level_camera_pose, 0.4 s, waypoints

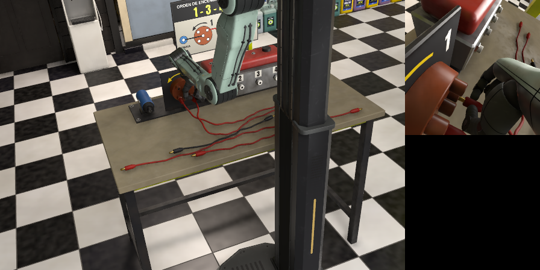R -131 999 1801, -32 95 8, 91 28 32, 3, tips 22 39 128, 25 69 131, 8 54 76, -13 51 68. Base. Camera 1074, -5 55 83, 100 9 0
R467750700468595508591528532003t500500500i500500500m500500500r500500500 B500500500

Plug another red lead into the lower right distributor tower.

R466749703469595509591528530000t503513495i502488493r500499501
